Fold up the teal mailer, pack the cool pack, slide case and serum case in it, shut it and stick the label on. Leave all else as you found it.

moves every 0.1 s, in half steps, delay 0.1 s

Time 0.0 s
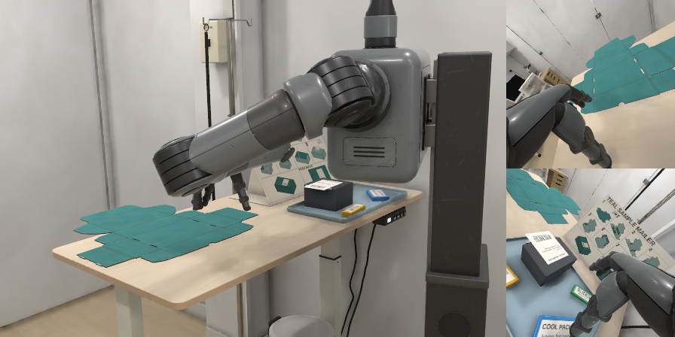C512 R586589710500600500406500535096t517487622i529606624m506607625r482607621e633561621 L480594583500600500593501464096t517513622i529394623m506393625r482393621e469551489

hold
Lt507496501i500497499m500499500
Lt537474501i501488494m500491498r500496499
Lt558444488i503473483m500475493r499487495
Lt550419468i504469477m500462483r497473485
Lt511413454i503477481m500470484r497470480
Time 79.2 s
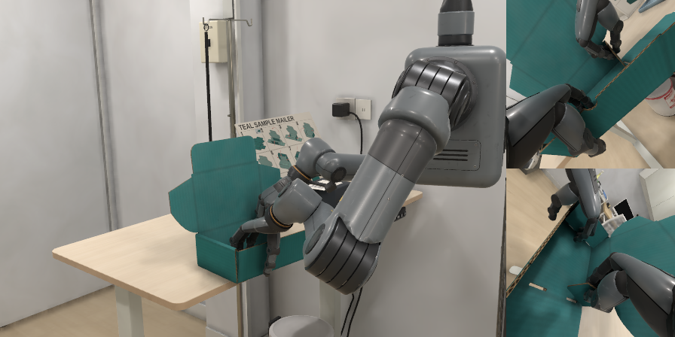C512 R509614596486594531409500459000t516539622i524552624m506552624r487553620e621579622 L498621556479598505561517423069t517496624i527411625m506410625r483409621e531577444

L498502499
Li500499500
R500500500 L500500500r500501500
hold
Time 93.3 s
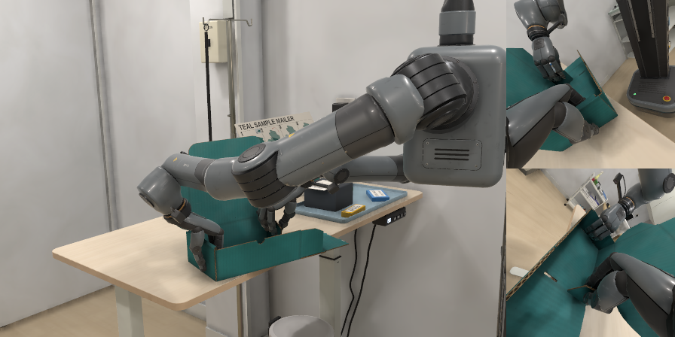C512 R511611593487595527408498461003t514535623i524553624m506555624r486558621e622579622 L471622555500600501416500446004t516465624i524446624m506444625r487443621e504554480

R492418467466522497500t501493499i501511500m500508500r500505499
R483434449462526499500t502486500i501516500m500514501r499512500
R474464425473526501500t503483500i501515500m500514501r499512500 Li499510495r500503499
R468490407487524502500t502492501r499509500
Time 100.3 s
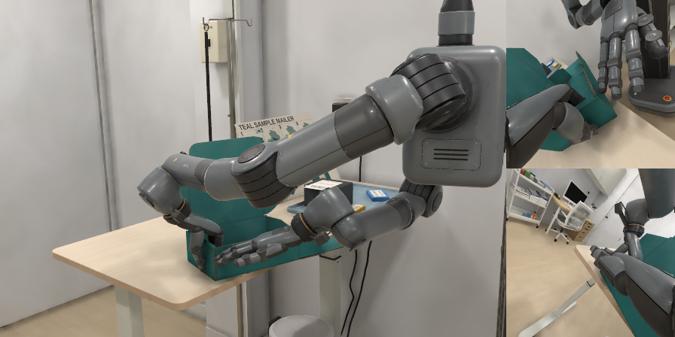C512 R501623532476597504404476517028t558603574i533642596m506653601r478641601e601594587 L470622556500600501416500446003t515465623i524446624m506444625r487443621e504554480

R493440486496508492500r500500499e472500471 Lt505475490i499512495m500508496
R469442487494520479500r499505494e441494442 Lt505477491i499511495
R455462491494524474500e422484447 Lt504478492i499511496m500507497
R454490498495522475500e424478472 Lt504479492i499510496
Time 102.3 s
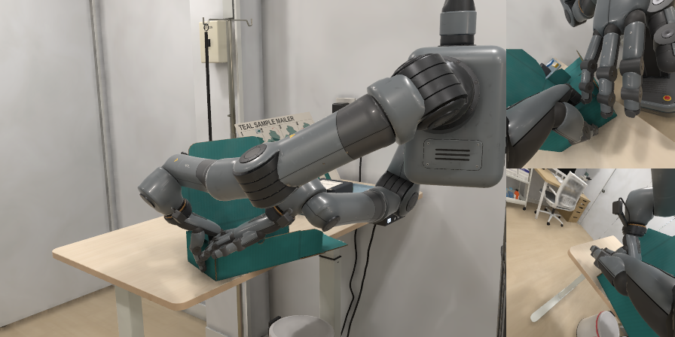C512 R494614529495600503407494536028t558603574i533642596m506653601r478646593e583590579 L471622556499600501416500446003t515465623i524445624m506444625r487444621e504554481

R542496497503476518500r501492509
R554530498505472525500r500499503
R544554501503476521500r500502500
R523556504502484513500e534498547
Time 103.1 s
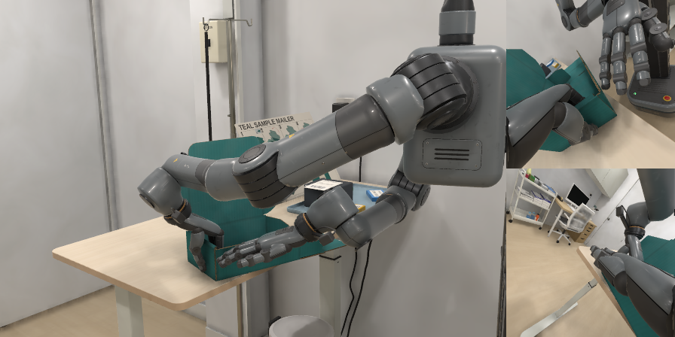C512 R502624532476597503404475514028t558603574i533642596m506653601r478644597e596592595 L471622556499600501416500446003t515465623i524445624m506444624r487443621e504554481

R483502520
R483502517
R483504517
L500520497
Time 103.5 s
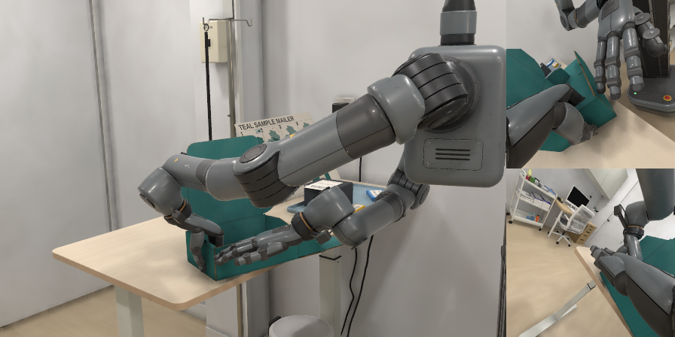C512 R500623533474597504404474513028t558603574i533642596m506653601r478641600e595591596 L471622556499600501416500445003t514465623i524446624m506444624r487443621e504554481

R494506510 L500522494
R498506506r500504496 L498526493
R497504503r500504495 L496530492
R496504505498504496500r500505495 L495534490
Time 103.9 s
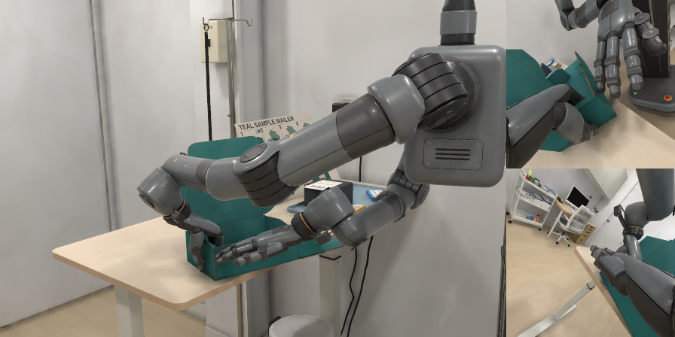C512 R501624533475597504404474513028t558603574i533642596m506653601r478643599e595591596 L470623556499600501416500446003t514464623i524445624m506444624r487443621e504554482

Rr500504495 L493538489
R493502505 L492540488
Rr500504494 L490542487t505475490i499514495r500503499
Rr500504495
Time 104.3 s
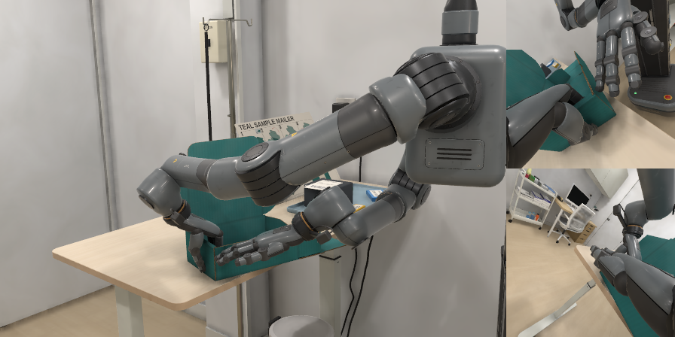C512 R501623534476597504404475514028t558603574i533642596m506653601r478643599e596591596 L470623556499600502416500446003t515464623i524445624m506444624r487443621e504554482

L492540488
Rr500504494 L493534489
Rr500504494 L498524490
L501516493
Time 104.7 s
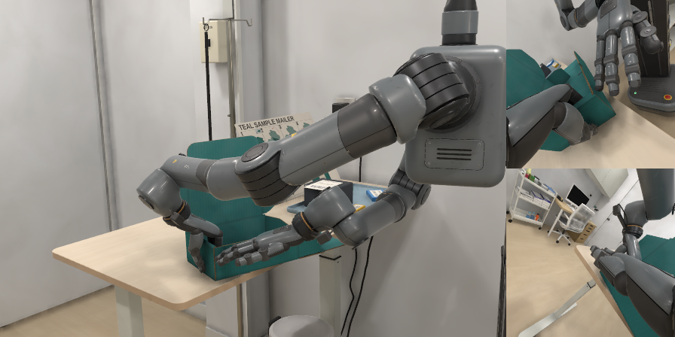C512 R501624533475597504404475514028t558603574i533642596m506653601r478644598e596591596 L470623556499600502416500446003t514464623i524444624m506443624r486442621e504554482

R492502504 L504508495
L504504495
Rr500505493
L505506497
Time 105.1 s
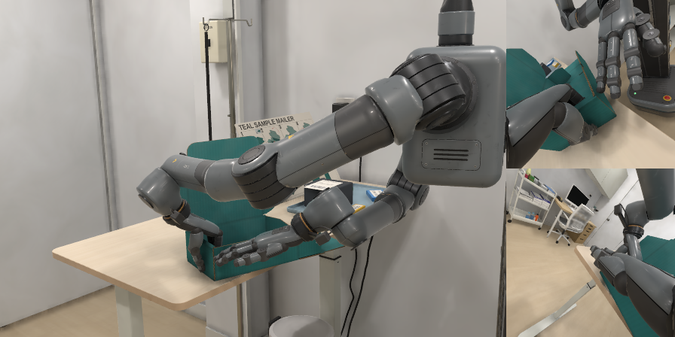C512 R501624533475597504404475514028t558603574i533642596m506653601r478644598e596592596 L470623556499600501416500445004t514465623i524445624m506444624r486442621e504555481

Rr500505492
R496502507r500504492
R502490504505496491500 L505506497
R514470499514488478500r499505491
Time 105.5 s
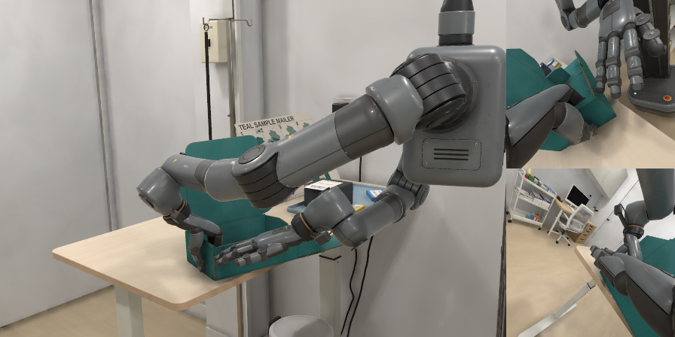C512 R501623533477597506404476512028t558603574i533642596m506653601r478644596e595591596 L470623556500600501416500445004t514465623i524445624m506444624r487443621e504555481

R521454497523478467500r499506490 L503506497
R525448505531472461500r500501497e443484496
R515448513533470458500r500497506
R502452520535468456500r501496509
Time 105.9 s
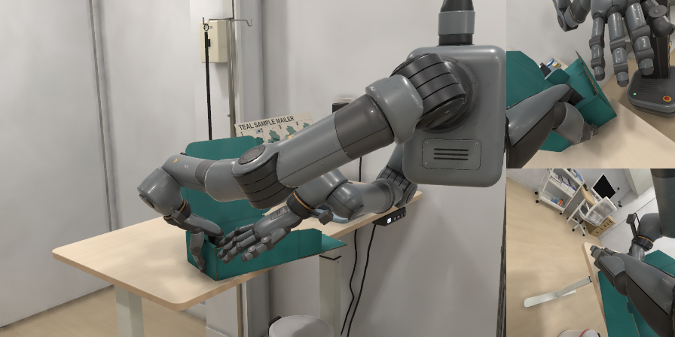C512 R507613536501597524400503492028t558603574i533642596m506653601r478648589e584588594 L471623556500600501416500445004t515465623i524445624m506444624r487443621e504555480

R491454523535468456500r501496507e413460494
R482456527533468458500e397438513
R478458529533468458500e392418521
R478460529533468458500e399406517
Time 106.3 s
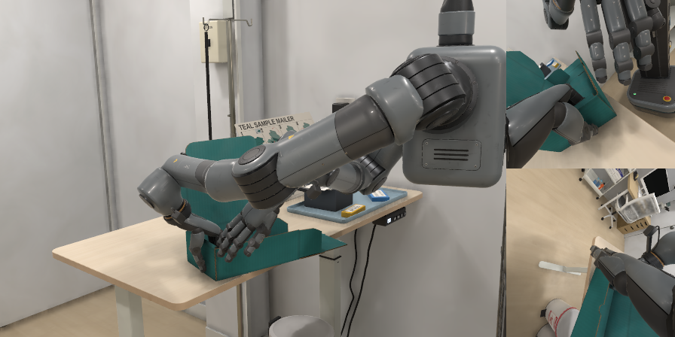C512 R504603542522583551412539474028t558603574i533642596m506653601r478644597e563576596 L471623556500600501416500445004t515465623i524445624m506444624r487443621e504555480

R479460527535470459500e409400512
R481462528534470460500e418392507
R482472527524478468500e441406508
R484492525511490483500e472444511
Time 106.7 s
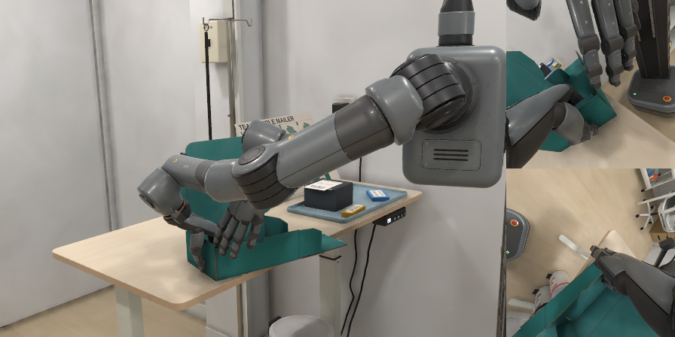C512 R501594549529560575434569470028t558603574i533642596m506653601r478644596e546554598 L471623556500600501416500445004t515465623i524445624m506444624r487443621e504555480

R488506524e493474515
R488506524e497482519
R490504518e498488514
Rm500499502
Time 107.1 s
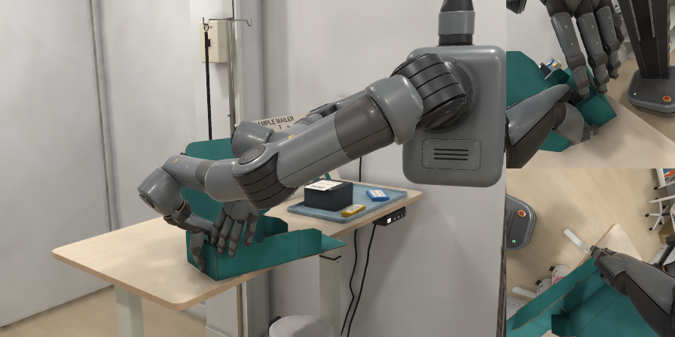C512 R498595554529559576436571470028t558603574i533642596m506653601r478644596e545549601 L471623556500600501416500445004t515465623i524445624m506444624r487443621e504555480

Rm500499502
hold
Rm500501500
R499504504502500501500 Li499512495m500508497
R501510508502498501500e499492507
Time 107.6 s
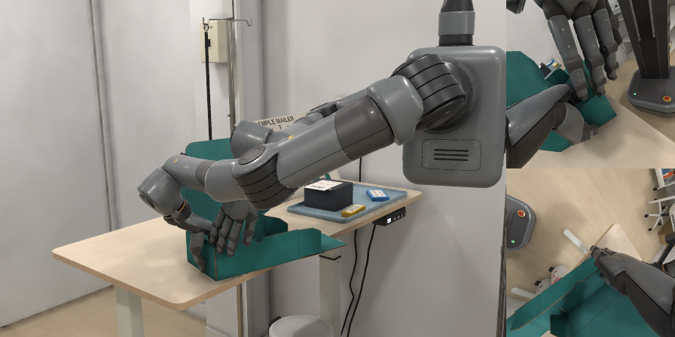C512 R498595554529559575436570470029t558603574i533642596m506653602r478644596e545549602 L471623556500600501416500445004t515465623i524445624m506444624r487443621e504555480

R502516510500498500500m500501499e500486513
R502518507e498488509 L501508498
R500520503r500499501e496490502 L501510498t505475491
R500526503m500499501r500499502e496492499 L501514498
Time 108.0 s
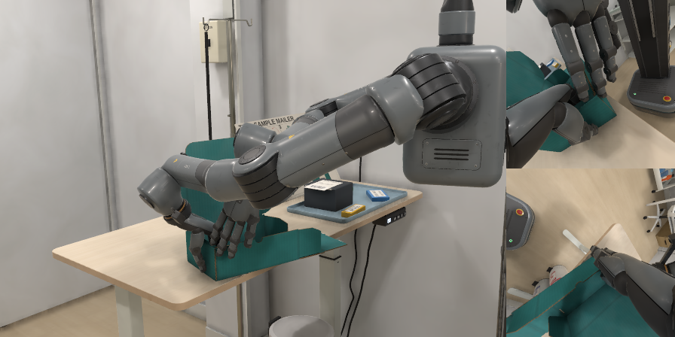C512 R498597555526560576435569468029t558603574i533642596m506654600r478644596e545546604 L471623556499600501416500445004t515465623i524445624m506444625r487443621e504555481

R500528503m500498502e494492495 L500516497
R502530504m500499501e494494492 L500518497
R499528504m500500499r500499501e493496489
Rm500499500
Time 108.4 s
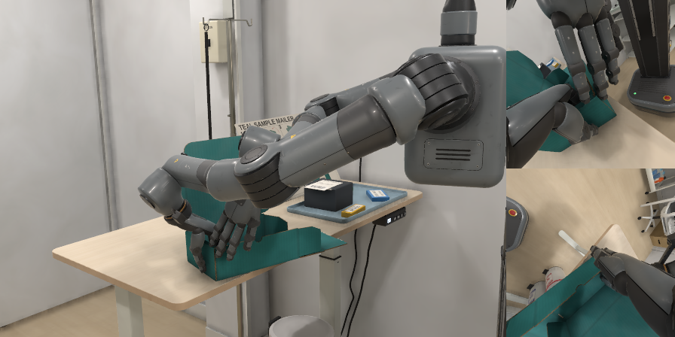C512 R498598554523562575431565468029t558603574i533642596m506653601r478644597e544543605 L471623556499600501416500445004t514465623i524445624m506445625r487443621e504555481

hold
Rm500499501
Rm500500501
hold
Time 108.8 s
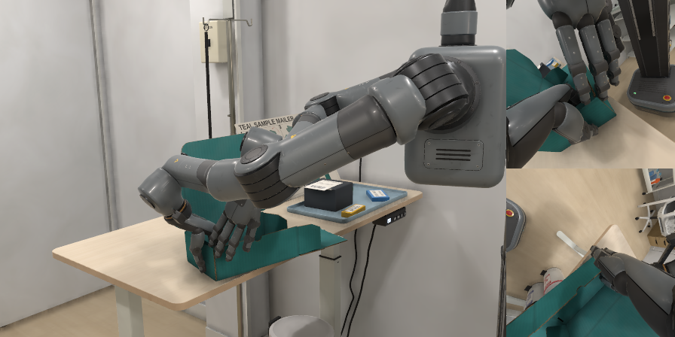C512 R498599554523563575431564467028t558603574i533642596m506653601r478644597e544543605 L471623555499600501416500445004t514465623i524445624m506445625r487443621e504555481

Rm500499501
R502524510 L500514497t504478491i499509496m500506497r500501500
R504528511 L500512497t504480493i499508497m500506498
R507530511 Lt504482494i499507497m500505498
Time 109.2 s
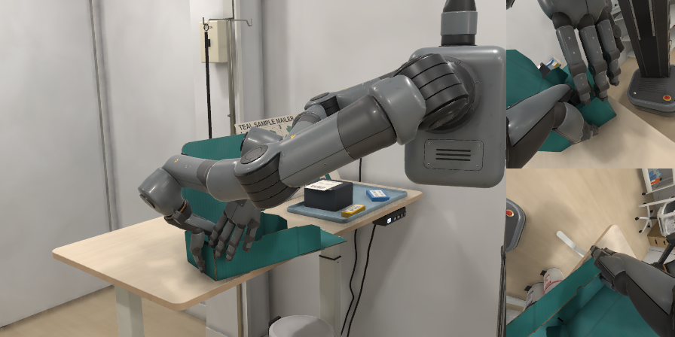C512 R498599554522563574430563467028t558603574i533642596m506653601r478645596e544543606 L471623555499600501416500445004t514465623i524445624m506444625r487443621e504555481

R510532513m500498502r500499502 Lt504483495i500506498
R508534512r500498503 Lt503484495
R507532511 Lm500505498
Rm500499502r500498502 Lt503485495i500506498
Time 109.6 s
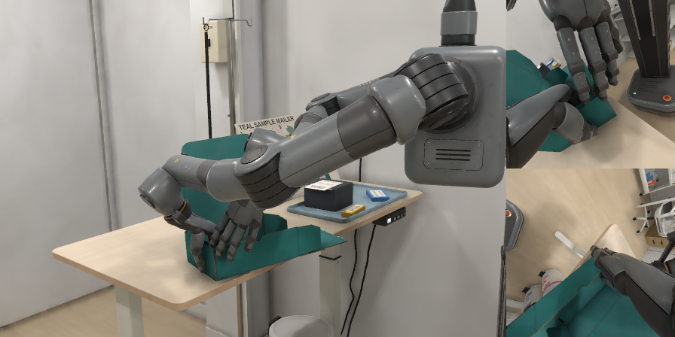C512 R499600555521564574429562467029t558603574i533642596m506653600r478646595e545544607 L471623555499600501416500445004t514465623i524445625m506444625r487443621e504555481

Rr500498502
Rm500497504r500497504 Li500505498
Rr501495506
hold
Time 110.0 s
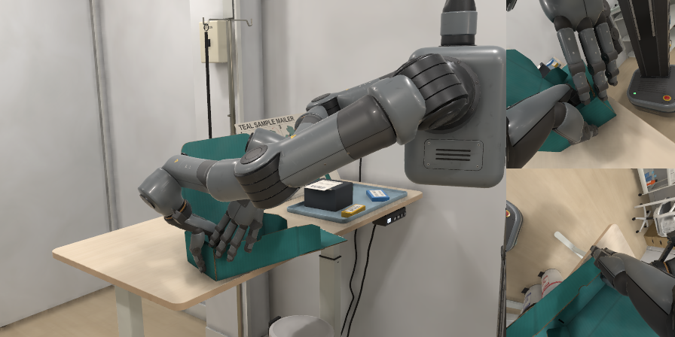C512 R499600555521564574429562467029t558603574i533642596m506654600r478647594e545544608 L471623555499600501416500445005t514465623i524445625m506444625r487443621e504555481

Rm500496504r501495506 L498510499
R502530510
R504518508e487492478 Lt505476491i499510496m500507497r500502499
R503500505r501496504e480472478 Lt507465483i499517492m500511494r500504498
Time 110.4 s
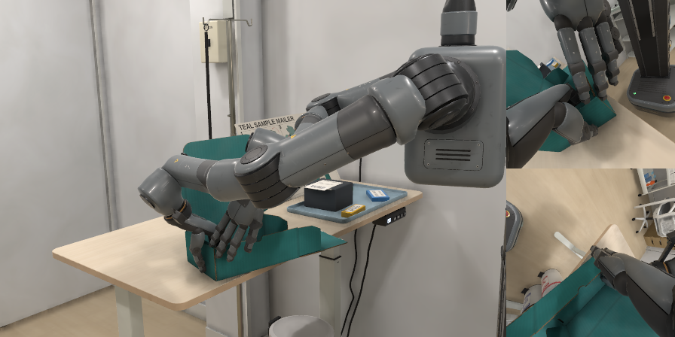C512 R499600555521564574429561466028t558603574i533642596m506653601r478645596e545543608 L471623555499600501416500445004t514465623i524445625m506444625r487443621e504555481

R506480502m500497504e476454479 Lt507462480i498519491m500513494r500505498
R514460499r501496504e478438489 Li498520491
R535452509495504488500r501495506e495430522 L501510498
R561460531477510491500m500502498r500501499e530458570 Lm500514493
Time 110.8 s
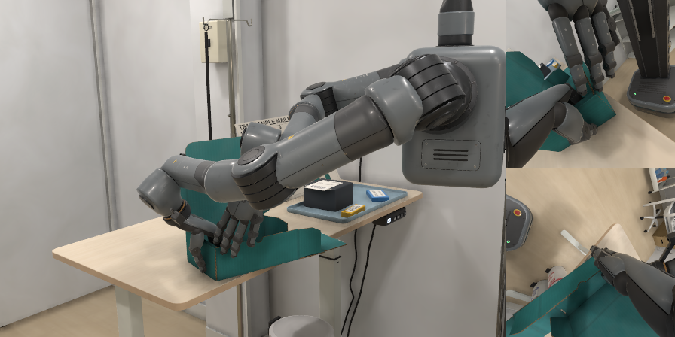C512 R502593555526561575434568468027t558603574i533642596m506650605r478642600e542530609 L471623555500600501416500446003t514463623i524444625m506443625r486442621e504555480

R576474549461514490500m500503497r500503497 Li498520490
R580490563450518491500m500503497 L503510500
R566498556457516495500 L509510492497494500500
R538500532474510496500m500501499e570512557 L525510480498484499500
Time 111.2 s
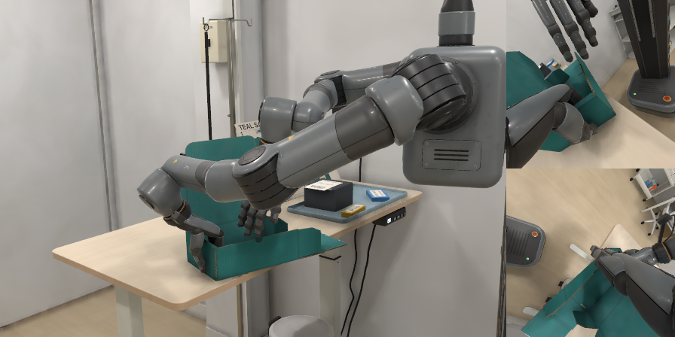C512 R518589565536579550434559455029t558603574i533642596m506653602r478644597e562531633 L471623555500600500417500445003t514463623i524445624m506444625r487443621e504555479

R515502510m500499500e532514522 L536510467498478499500e511514423
R503502497 L537510460500474500500e513512417
Rm500500499 L537510460501474498500
Rm500501499 L540510466500474497500
